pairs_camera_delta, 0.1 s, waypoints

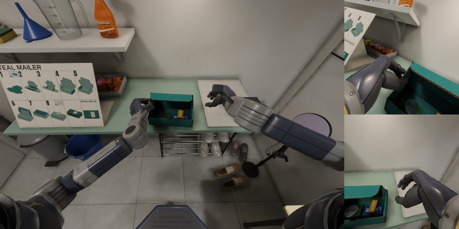R 158 -59 566, -41 18 89, 46 -80 38, 25, tips 15 27 125, 24 66 125, 7 67 125, -10 40 66, -22 39 60. L -110 -54 657, 43 -22 87, 75 63 -21, 0, tips 19 -36 125, 26 -56 127, 6 -48 123, -10 -43 56, -22 -42 51. Base. Head 0 49. Camera 559, 0 -66 -75

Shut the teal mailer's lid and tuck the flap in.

R: position x=-7 y=-15 z=-15 rotation rx=-6.5 ry=-0.1 rz=-11.1 grip=+1 index index_x=+0 index_y=+1 index_z=+0 ring ring_x=+0 ring_y=+1 ring_z=+0 little little_x=+0 little_y=+0 little_z=+0 | L: position x=+0 y=+3 z=+4 rotation rx=-1.3 ry=+0.0 rz=+0.4 grip=-1 thumb thumb_x=-3 thumb_y=-15 thumb_z=-6 index index_x=-4 index_y=+13 index_z=-4 middle middle_x=+0 middle_y=+0 middle_z=+0 ring ring_x=+0 ring_y=+0 ring_z=+0 little little_x=+1 little_y=+1 little_z=+1 | base forward=+0 left=+0 turn_left=+0.0 | head pan=+0.6 tilt=+0.0
